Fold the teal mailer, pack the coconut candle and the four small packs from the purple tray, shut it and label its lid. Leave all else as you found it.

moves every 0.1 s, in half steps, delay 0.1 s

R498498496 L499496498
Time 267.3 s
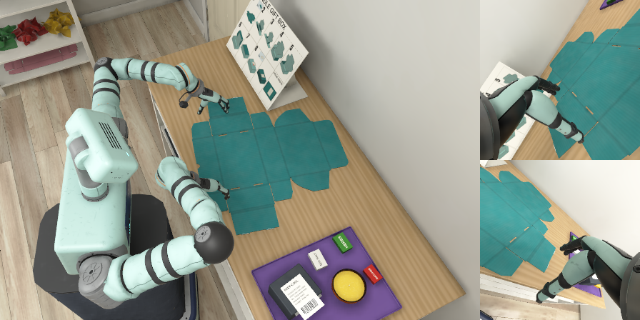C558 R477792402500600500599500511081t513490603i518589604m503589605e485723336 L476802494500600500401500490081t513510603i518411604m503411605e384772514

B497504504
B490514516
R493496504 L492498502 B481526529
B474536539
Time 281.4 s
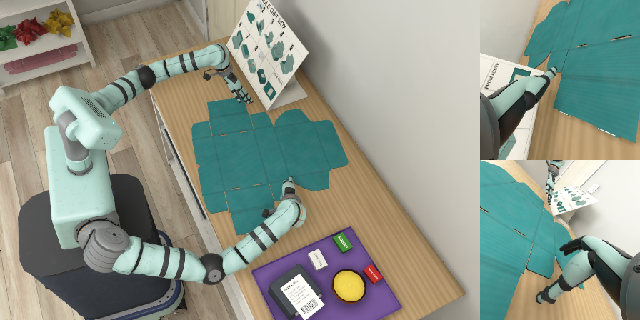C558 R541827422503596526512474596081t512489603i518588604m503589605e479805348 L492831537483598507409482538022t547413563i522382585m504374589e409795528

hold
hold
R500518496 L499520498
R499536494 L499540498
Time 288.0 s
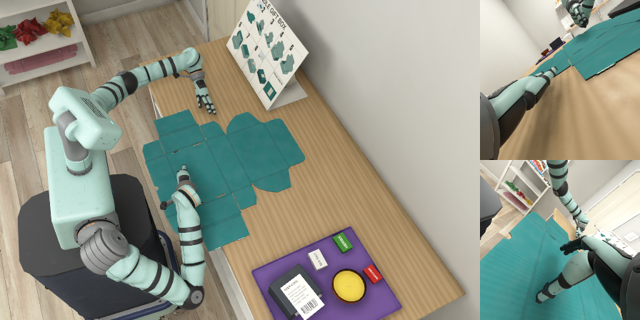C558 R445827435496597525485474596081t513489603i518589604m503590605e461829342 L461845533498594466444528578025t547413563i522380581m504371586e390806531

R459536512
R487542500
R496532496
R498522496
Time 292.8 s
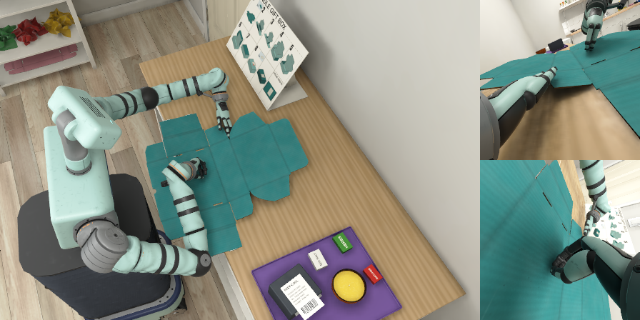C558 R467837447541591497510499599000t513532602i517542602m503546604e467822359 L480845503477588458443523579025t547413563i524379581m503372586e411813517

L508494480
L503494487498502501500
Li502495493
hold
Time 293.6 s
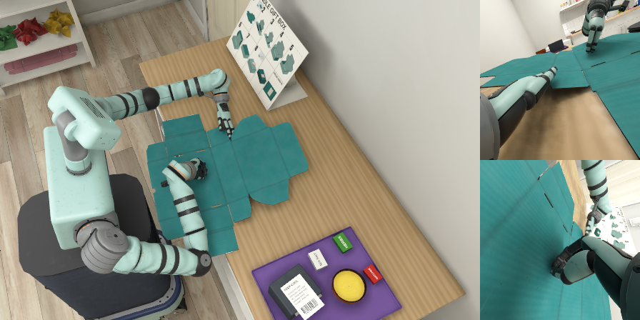C558 R467837446540591496510500599000t512532602i517540601m503546604e467822359 L479845505476587457443523579026t547413563i524376577m503373587e412812518

Rt502505499 L478494563i499502502
Rt502504499i501502501m500501500 L478494563i498504505
Rt502502500i501503502 L479494560503500501500
Rt501500500i501504502m500502500 L473482545520502499500i499502503
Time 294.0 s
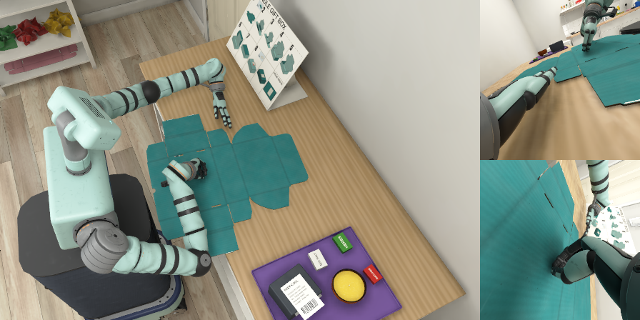C558 R467837447541591496510500599000t512533602i517540601m503546604e467822359 L475844520476587457443524579025t547413563i523379580m504372586e413805520

L462468528539506498500
Rt501501500 L454456512555508497500
Rt501504499i500502502m500499500 L452450502561510496500
Rt502507498i500500501m500498500 L450450498565510496500e436482532
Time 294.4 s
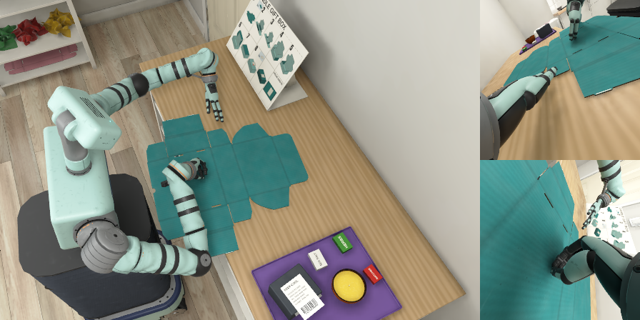C558 R467837447541591496510500599000t512532602i517540601m503547604e467822359 L466836525478597494448494585025t547413563i523379581m504372586e398804529

Rt502508498 L453452499564510497500
L462476495548508498500
Rt502505498i500502501 L470508490529506499500
R500514496t502502499i501504502m500501500 L483522493512502501500
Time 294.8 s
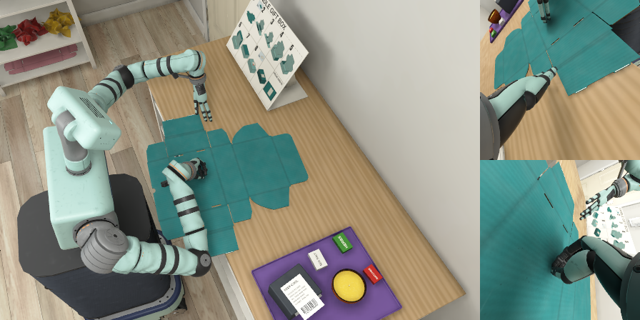C558 R467837447541591496510500599000t512533602i517540601m503545604e467822359 L457832526481593531453464580025t547413563i523379581m504372586e387802533

R500510496t501499500i501505502m500502500 L492524497503500501500
Rt501498501i501506503m500502501 L484516495
R498508496t501500501i500505503 L470504490
R499510503498496501500t502504499i500503502m500499500 L465502493501496502500e470506502
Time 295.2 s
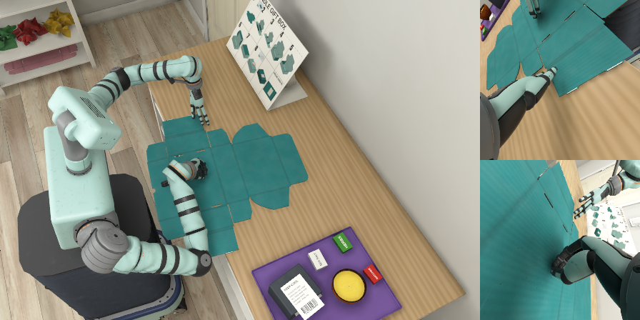C558 R467837447540591496510500600000t512532603i517540601m503547604e467822359 L452835525482593532452463580026t547413563i523379581m502369583e383803534

R501510511500490500500t502505498i500502501 L465500502501492502500m502501502
R502510517500488500500t502504499i500504502 L466502508501488502500m502502502
R504510521500486500500t502502500i500505503m500501500 L468502512501488502500m503503504
R503508519500488500500m500501500 L470500511501488502500m504504505
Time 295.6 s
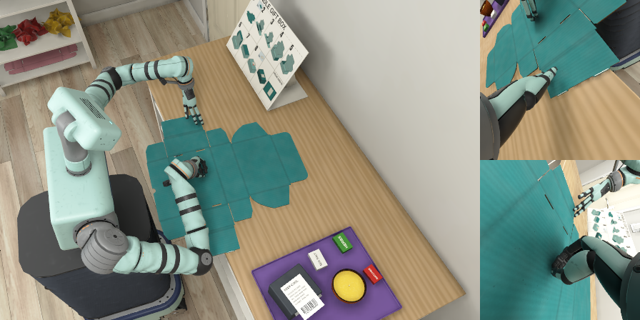C558 R467837450541591500501500600000t511531603i517538601m503547604e469820361 L445835526479593530445464575027t547413563i523379581m502368582e375803534

R503508514500490500500t502501500i501506503 L472500507501490502500
R501510511501490502500t502501500i501507503m500501500 L479500504501494502500m504505506
R501510506t502499500i501508503 L486500503501496502500m504505507
R502510504 L492500502m505506507
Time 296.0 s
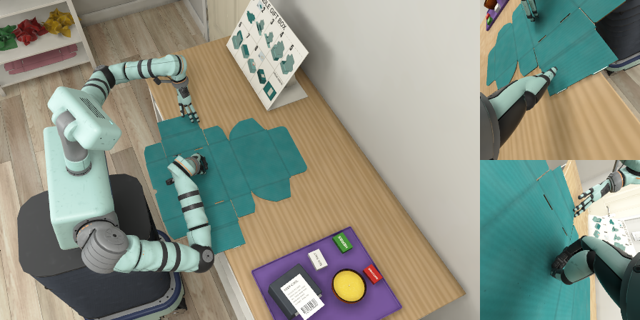C558 R467837453540591502496500600000t510530603i517538601m503547604e470819362 L442835527478593529441464572026t547413563i523379581m502368582e370802535

R501510502500498500500t503501500 Lm505506507
Rt503505499i500505502m500499500 Lm505507508
Rt503510497i500502501m500497499
R502506499t503511497 Lm505507508
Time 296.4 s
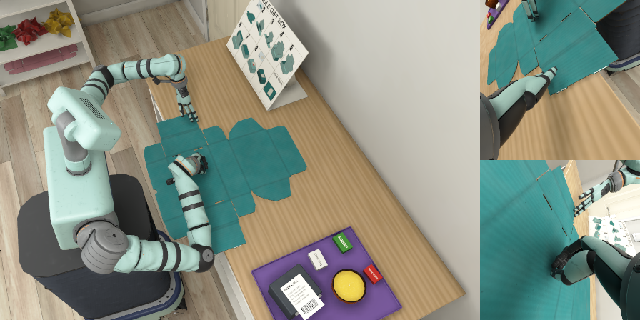C558 R467837453541591502495500600000t510530603i517539601m503547604e470819362 L442835528478593528440464572026t547413563i523379581m503370584e369802535

R503482496t503507498i500504502m500500499
R502450490t502500501i500509504m500504501 Lm505507508
R498442461504498507500t502488502i501515503m500512502 Lm504508507
R496454426505494515500t501491502i501511502m500507502 Lm503508507
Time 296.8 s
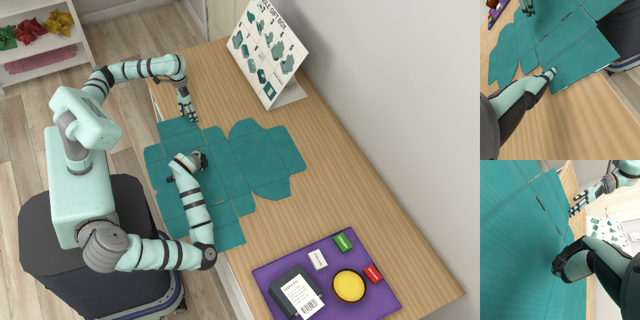C558 R468828447537593504494498600009t513529603i517550605m503552604e473816360 L442835528478594528440465572026t547413563i523379581m506370585e369802535

R499472400508492521500t500489502i501511501m500508501
R498484385511490526500t500496501i500503500m500501500 Lm501507506
R496490381512490528500t500493500i500506500m500506500e471502358 Lm500505506
R496492381509490527500t500498500i500501500m500501500e456498359
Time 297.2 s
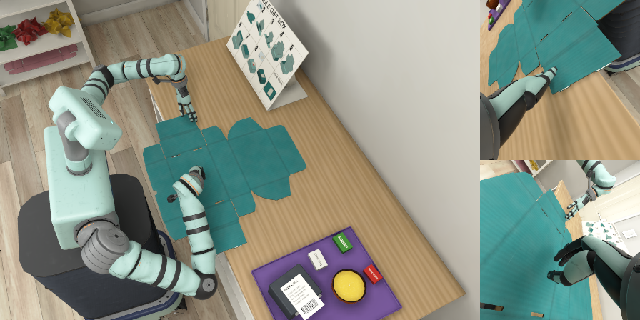C558 R467825426522597513488489599021t513523604i518557605m503556605e470815332 L442835527478594528440465572024t547413563i523379581m506373586e369802535

R492496381508486525500t500494500i500506500m500506500e443488361 L496502500502500504500
R488500383507484523500t500498500i500501500m500502500e430480365 Lm500505506
R485504385506480521500t500493500i500507500m500507500e420474377 Lm500505505
R480510385506476517500t500498500i500501500m500502500e412472392
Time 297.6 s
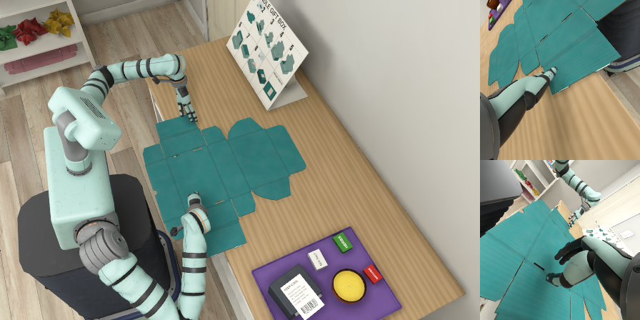C558 R463825398501598522477479595033t513517604i518562605m503562605e455811303 L441835527478594528440465572025t547413563i523379581m505372587e369802535

R481518395505478515500t500493500i500506500m500506500e417476414 Lm499505505
R485524411504480513500t500490500i500510500m500510500e427482440
R491536442502486508500t500485500i500515500m500515500e449500470 Lm500504504
R499546476t500482500i500518500m500518500 Lm500504504
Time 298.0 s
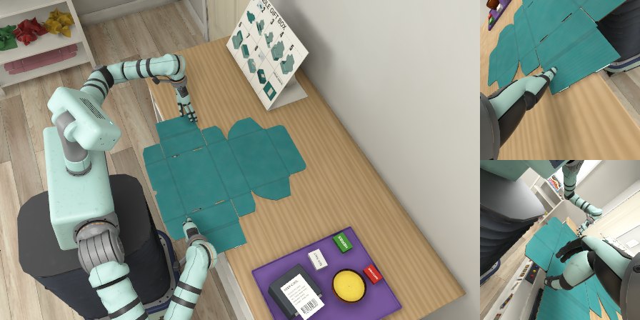C558 R460831382492597525468474591051t512508604i518571605m503571605e438809290 L441835527478594528440465572025t547413563i523379581m504372587e369802535

R513536498t500481499i500517499m500518500
R523516506m500513500 L501502502
R529504508i500506499 L502502504504504503500
R532500506500500500500 L504502504504506503500m499503504
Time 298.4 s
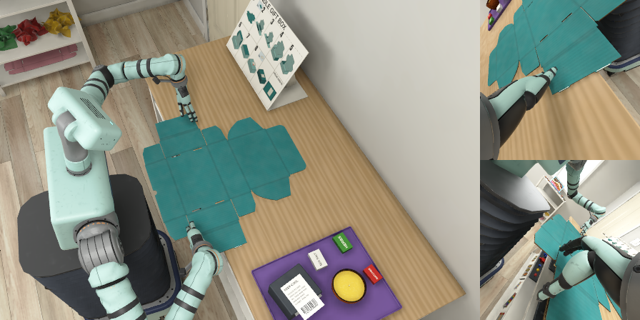C558 R464836383491597524467474591081t512490603i518588604m503589605e440811292 L442835528479594528441465573025t547413563i523379581m505372586e370802535

R530498505 L502502504
R526496503 L496502500502498504500m497503503
R519496502 L493504499502496504500m497504504
R513498503 L495504498504496503500m497504504
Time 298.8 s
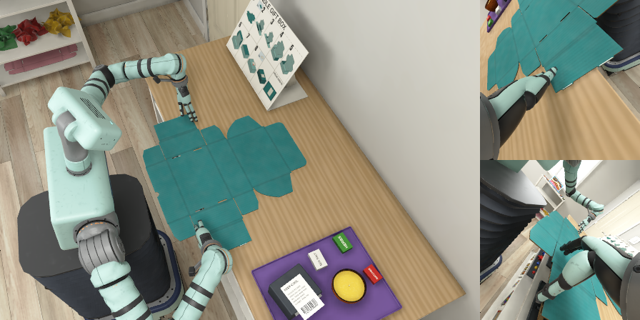C558 R470836384491597524467474591081t513489603i518589604m503590605e444811294 L442835528478594528442465573025t547413563i523379581m505372586e370802535

R505498502 Lm497503503
R500496500 L498502501502498504500
R488482504 L522494509491500500500
R477466512 L553486516477502494500m498503503e554512495
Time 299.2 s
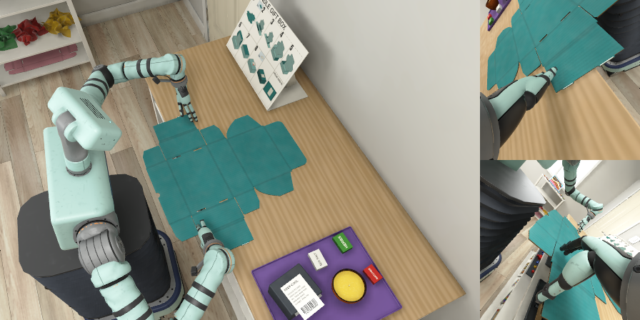C558 R470834384491597524467474591081t513489603i518589604m503590605e444811294 L443835528479594525441467574024t547413563i523379581m503373588e371802535

R471458532500502500500 L566504516460502487500m499500500e563534484
R467460555 L564532508443504479500m501498497e563554469
R455472576500504500500e544520547 L563550504434504475500m502497497e570556461
R446486594500508500500e546536569 L562554503434504475500e582542459
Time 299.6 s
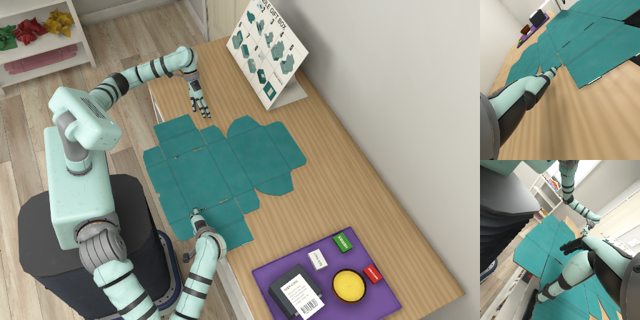C558 R463827396492597524469475592081t513489603i518589604m503590605e451811300 L458841529491598485441507581024t547413563i523379581m503373587e385811529

R441494601503508501500e547542584 L542538499457502481500
R437496601503508501500e543542595 L516512496485500492500
R430496598502510499500e534544604 L500498496
R427498590502510499500e521546608
